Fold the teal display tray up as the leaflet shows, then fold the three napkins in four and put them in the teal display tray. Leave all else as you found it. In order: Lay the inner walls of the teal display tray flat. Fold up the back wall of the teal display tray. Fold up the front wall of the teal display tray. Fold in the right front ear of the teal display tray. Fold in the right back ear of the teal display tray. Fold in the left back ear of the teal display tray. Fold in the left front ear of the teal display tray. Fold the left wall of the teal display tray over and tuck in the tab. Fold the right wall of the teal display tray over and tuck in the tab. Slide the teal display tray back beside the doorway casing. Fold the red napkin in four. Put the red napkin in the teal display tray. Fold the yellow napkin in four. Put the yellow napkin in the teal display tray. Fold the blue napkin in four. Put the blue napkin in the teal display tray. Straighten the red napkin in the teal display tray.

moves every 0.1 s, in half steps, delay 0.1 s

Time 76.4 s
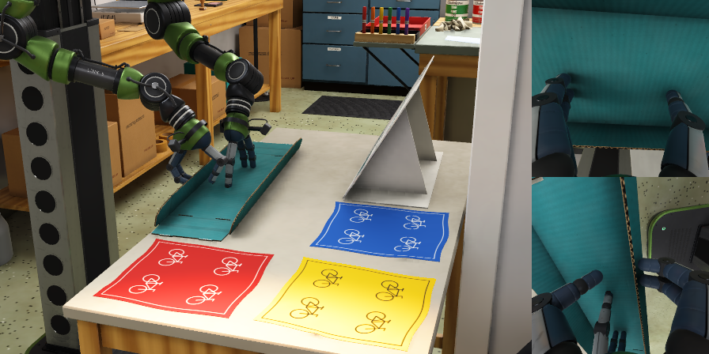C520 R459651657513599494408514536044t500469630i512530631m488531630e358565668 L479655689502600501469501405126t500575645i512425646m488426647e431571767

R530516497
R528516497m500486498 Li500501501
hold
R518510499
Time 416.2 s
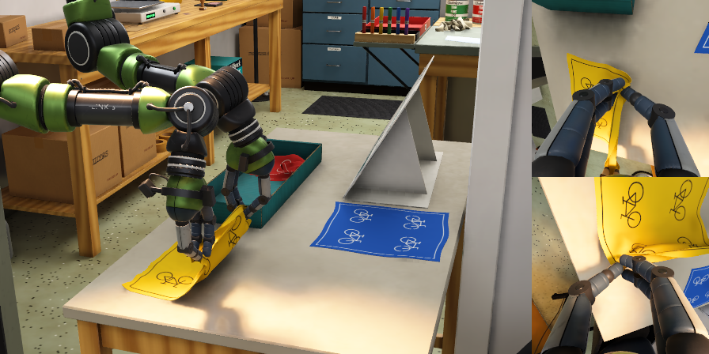C520 R467635533509597524532474591000t500496646i512507648m488508647e380565542 L484636582488598514593516468000t500509647i512498648m488497648e406567636

R465500519497500496500 L459496520490500478500
R465502519497500496500 L461500518492500477500
R463506519497500496500 L461506518490500478500
R457514520499500494500 L457512518489500476500
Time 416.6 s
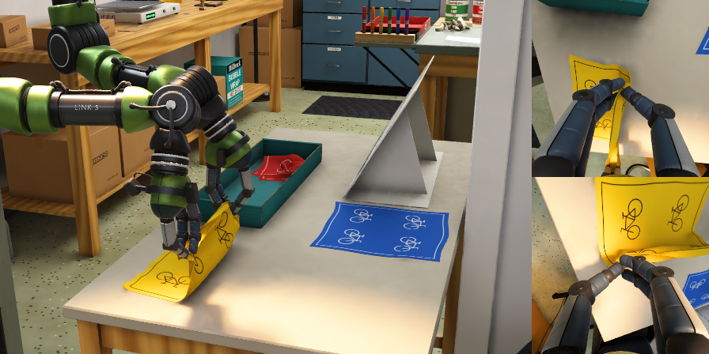C520 R461635536511597523531474592000t500496646i512507648m488508647e375566543 L478636585500600509594503467000t500509647i512498648m488497648e398568643

R453516521499500494500 L453514521489500474500
R451516519499500494500 L451514521489500474500
R453516519497500494500 L451516521489500474500
R455520519497500494500 L453520521489500474500
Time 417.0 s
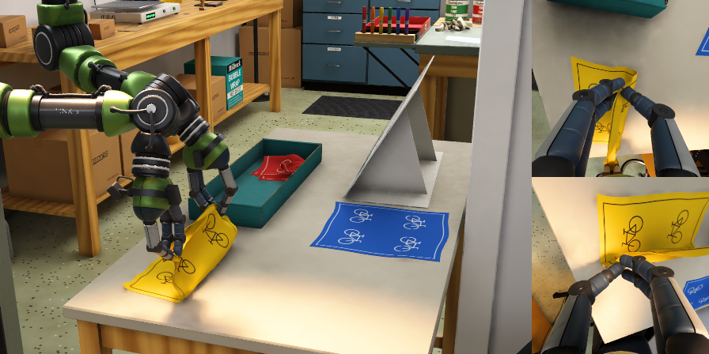C520 R454638539514596522530474592000t500496646i512507648m488508647e366568544 L471638588515599504594487468000t500508647i512498648m488497648e387568653

R459526518495500497500 L457526520489500474500
R461532518496500499500 L461532519487500474500
R463534517494500499500 L463536517487502474500
R461534518494502499500 L464536517487502474500
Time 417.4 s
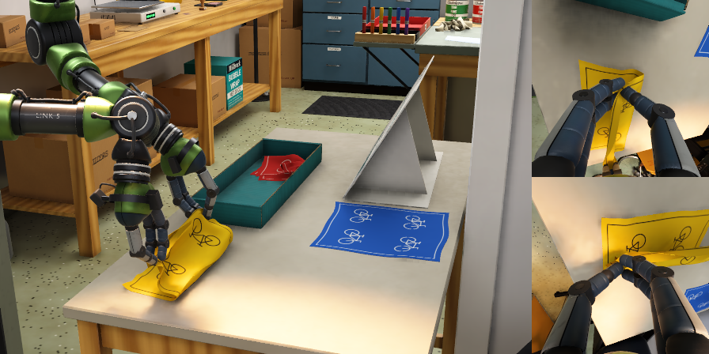C520 R447642542516597520530476592000t500496646i512507648m488508647e358569544 L464642591530595497590470469000t500508647i512498648m488497648e381567662

R466530514 L470530514488502478500
R474528511496500501500 L476526511487502482500
R479526506 L479526510487504486500
R483522505498500500500 L481524510488504488500
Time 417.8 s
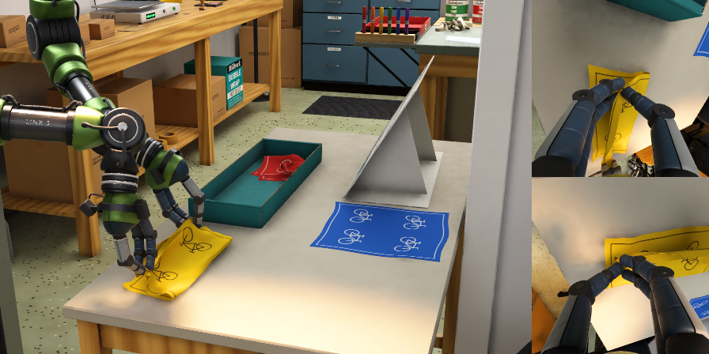C520 R441648545517597517530479593000t500496646i512507648m488508647e354569544 L459648593544589489585455471000t500508647i512498648m488497648e379565669

R486514503 L487516506
R492508501 L493508503495502497500
hold
R498500500
